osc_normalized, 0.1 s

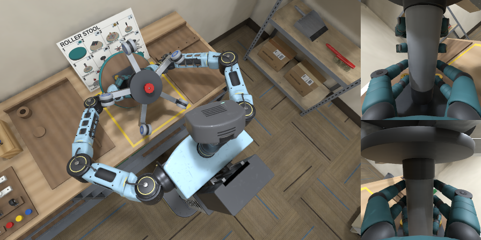R 499 -4 1010, -17 97 17, 70 0 71, 45, tips 18 -32 130, 19 28 130, -19 28 131, -19 -32 131. L 547 3 964, 0 -100 -1, -70 1 -71, 45, tips 18 33 131, 19 -28 131, -19 -28 131, -19 33 131. Base. Camera 36 217 1861, 22 -29 -93, -63 -77 9

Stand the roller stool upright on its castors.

[-0.001, 0.000, 0.003, 0.001, -0.110, 0.004, 0.47, 0.000, 0.000, 0.000, 0.000, 0.000, 0.000, 0.000, 0.000, 0.000, 0.000, 0.000, 0.000, 0.013, 0.000, 0.026, -0.003, -0.112, 0.004, 0.47, 0.000, 0.000, 0.000, 0.000, 0.000, 0.000, 0.000, 0.000, 0.000, 0.000, 0.000, 0.000, 0.000, 0.000, 0.000]
